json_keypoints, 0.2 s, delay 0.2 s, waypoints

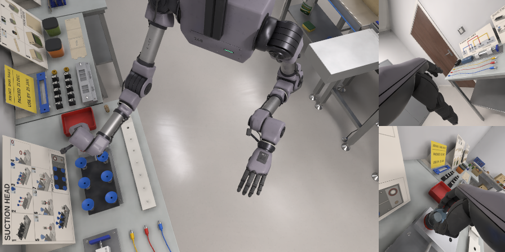R 515 -421 99, 1 -3 -100, -53 -85 3, 35, tips 13 20 124, 23 70 125, 5 69 125, -12 43 56, -28 40 51. L 399 301 221, 50 0 -86, -86 0 -50, 96, tips 15 12 123, 26 -105 124, 5 -106 125, -16 -106 122, -40 -102 103. Base. Camera 847 281 1306, -45 -22 -87, -46 89 1
{"right": {"points": [513.9, -417.0, 218.6, 529.0, -398.0, 97.9, 500.0, -444.2, 99.4], "thumb": [12.6, 20.3, 123.9], "index": [22.6, 70.4, 124.9], "middle": [5.0, 69.4, 124.6], "ring": [-11.8, 42.7, 55.6], "little": [-27.8, 40.4, 51.0]}, "left": {"points": [338.5, 300.7, 324.4, 348.6, 300.4, 191.5, 448.9, 300.7, 249.8], "thumb": [15.0, 12.0, 123.1], "index": [25.9, -105.4, 124.4], "middle": [5.0, -106.2, 125.3], "ring": [-16.1, -106.4, 121.7], "little": [-39.7, -102.0, 103.2]}, "base": [0.0, 0.0, 0.000]}

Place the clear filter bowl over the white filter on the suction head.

{"right": {"points": [515.7, -418.4, 217.5, 530.9, -411.2, 97.0, 496.6, -433.2, 98.2], "thumb": [19.5, 43.6, 118.0], "index": [21.7, 60.0, 123.0], "middle": [5.0, 60.5, 121.2], "ring": [-11.6, 42.7, 55.6], "little": [-27.4, 39.7, 50.6]}, "left": {"points": [338.5, 300.4, 323.7, 348.5, 299.7, 190.8, 448.8, 300.8, 249.0]}, "base": [-0.2, 0.5, 0.000]}
